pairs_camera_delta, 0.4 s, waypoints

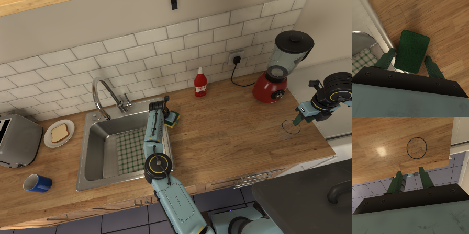R 519 16 672, 13 51 85, 98 -22 -1, 44. L -32 14 976, 25 27 93, 87 36 -34, 80. Camera 1773, -13 -52 -85

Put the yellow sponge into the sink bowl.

R: position x=+0 y=+0 z=+0 | L: position x=+5 y=+4 z=+17 rotation rx=+0.0 ry=-0.1 rz=-0.3
